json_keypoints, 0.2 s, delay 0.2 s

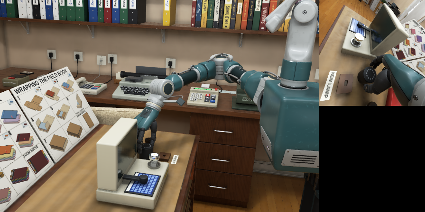R 480 -169 64, 0 0 -100, 55 84 0, 61, tips 15 9 124, 23 86 126, 7 85 125, -10 40 66, -21 39 60. Camera 354 914 579, 7 -95 -31, -100 -9 3
{"arm": {"points": [480.3, -169.6, 183.9, 458.3, -202.9, 63.8, 502.5, -135.4, 64.1], "thumb": [14.9, 9.5, 124.4], "index": [23.3, 85.6, 125.8], "middle": [6.7, 84.8, 125.3], "ring": [-9.9, 40.0, 66.2], "little": [-21.2, 39.2, 59.7]}}

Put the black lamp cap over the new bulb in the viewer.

{"arm": {"points": [480.0, -169.3, 177.0, 462.2, -196.3, 56.9, 497.9, -141.6, 57.1], "thumb": [15.0, 14.5, 124.5], "index": [23.3, 75.1, 125.9], "middle": [6.6, 76.7, 125.3], "ring": [-10.6, 40.0, 65.8], "little": [-21.3, 39.5, 59.0]}}
